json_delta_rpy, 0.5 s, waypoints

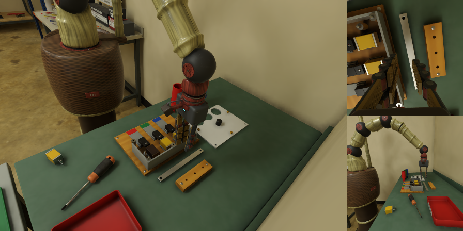R 668 255 99, 0 0 -100, 99 13 0, 28. Base. Camera 1033 9 581, -68 36 -64, 40 91 9

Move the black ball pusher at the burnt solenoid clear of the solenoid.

{"arm": {"position": {"x": -62.1, "y": -69.4, "z": 6.8}, "rotation": {"roll": -0.3, "pitch": 0.0, "yaw": -51.4}}, "base": {"forward": 0.6, "left": -0.3, "turn_left": 0.0}}
